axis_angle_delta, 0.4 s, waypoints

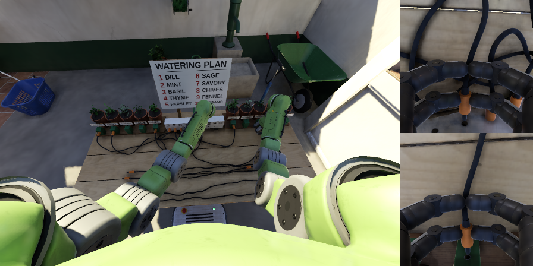R 533 -427 39, -4 -5 -100, 2 100 -5, 0, tips 19 -8 131, 18 7 130, -18 11 129, -18 -12 129. L 528 20 40, -2 31 -95, -1 95 31, 0, tips 19 8 131, 18 -6 131, -18 -12 129, -18 10 129. Base. Camera 103 -6 762, 53 -3 -85, -6 -100 0

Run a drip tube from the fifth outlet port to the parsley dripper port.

right position: 0.9 0.0 0.1; rotation: 0.07 -0.87 0.49 0.5; thumb: 0.0 2.0 -1.7; index: 0.0 -2.9 -2.6; middle: 0.0 -2.7 -2.1; ring: 0.0 2.9 -2.2
left position: 1.0 0.1 0.0; rotation: -0.24 0.87 0.44 0.3; thumb: 0.0 -2.0 -1.7; index: 0.0 2.9 -2.6; middle: 0.0 2.7 -2.1; ring: 0.0 -2.7 -2.1
base: 0.0 0.0 0.0
